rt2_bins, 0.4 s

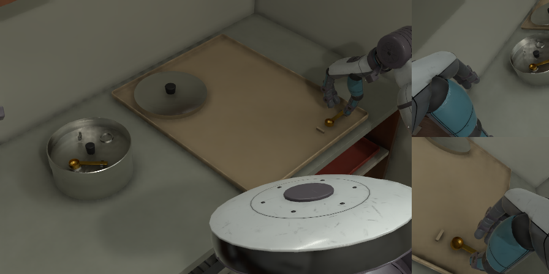R 364 -757 54, 0 0 -100, 96 -28 0, 26, tips 21 35 153, 30 81 155, 6 81 154. L 806 6 264, 0 1 -100, -71 70 0, 119, tips 21 14 152, 30 -130 154, 6 -130 154. Base. Camera 23 497 1047, 38 -64 -66, -86 -51 0

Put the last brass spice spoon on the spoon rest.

0 128 128 125 128 128 128 200 128 128 128 128 128 128 128 128 128 128 128 128 128 128 128 0 128 128 128 128 128 128 128 128 128 128 128 128
